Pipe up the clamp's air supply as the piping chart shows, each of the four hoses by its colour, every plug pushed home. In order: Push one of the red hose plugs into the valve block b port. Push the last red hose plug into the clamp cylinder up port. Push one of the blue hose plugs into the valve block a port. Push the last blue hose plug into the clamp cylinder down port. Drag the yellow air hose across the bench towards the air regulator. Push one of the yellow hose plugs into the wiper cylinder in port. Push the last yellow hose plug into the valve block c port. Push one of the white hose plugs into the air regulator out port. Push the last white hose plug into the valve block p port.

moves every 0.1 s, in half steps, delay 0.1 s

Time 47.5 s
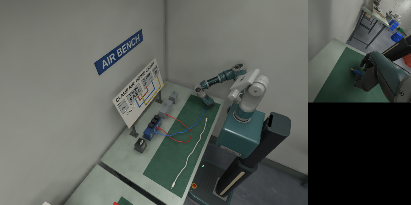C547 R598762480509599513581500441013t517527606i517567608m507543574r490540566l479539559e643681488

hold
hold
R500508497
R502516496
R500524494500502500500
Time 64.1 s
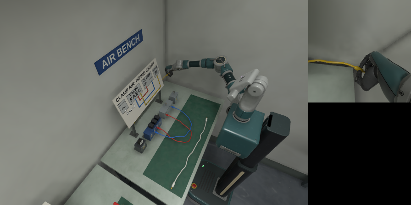C547 R518725551493599512445486582000t519537605i518558607m506545563r490542556l478541551e610663491

R525372477508504485500
R525368477510504484500
R525368477509506482500e503444485
R523370478509506482500e499442483
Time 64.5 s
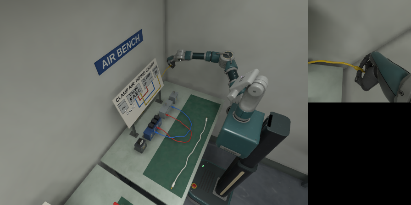C547 R523699548503598519446486583000t519537605i518558607m506545563r490542556l478541551e614652488

R526372478508506485500e497448481
R530374477507504486500e500452482
R535374476507506489500
R535374473506506492500
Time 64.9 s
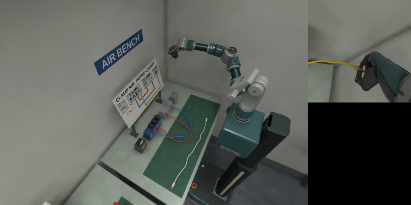C547 R530672544513596524448486584000t519537605i518558607m506545563r490542556l478541551e615641484

R541378471503508495500
R548382467500510497500
R557388462500514497500
R565394456500518497500
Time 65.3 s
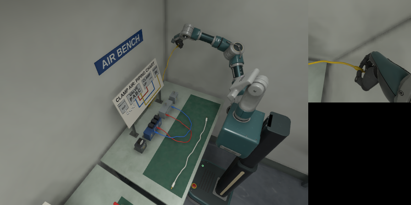C547 R540648538517595524454486588000t519537605i518558607m506545563r490542556l478541551e618633480

R572404449500522500500t500517490e526462472
R580420443500524500500e538468473
R583444443500522500500
R580468449498520501500
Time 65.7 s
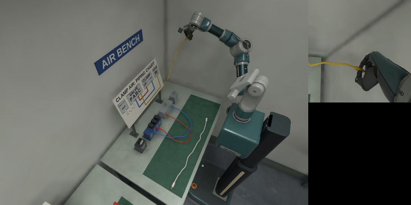C547 R556631527521595522468485594000t518537605i518558607m506545563r490542556l478541551e626627475

R561486464497514500500
R539496478499510498500
R515500487
hold
